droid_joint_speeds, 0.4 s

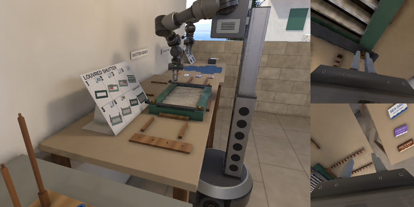R joints 96 75 -111 120 -76 -6 -29, 372 -472 240, 0 0 -100, -29 -96 0, 54. L joints 74 -10 -115 86 -67 -14 111, 384 -44 85, -1 0 -100, 97 26 0, 14. Torso joints 944. Base. Camera 31 1357 446, 32 -87 -37, -94 -35 0

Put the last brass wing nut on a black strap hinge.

[0.00, 0.00, 0.00, 0.00, 0.00, 0.00, 0.00, 0.51, -0.01, 0.01, -0.01, 0.00, 0.01, -0.01, -0.01, 1.00, 0.000, 0.000, 0.000, 0.000]
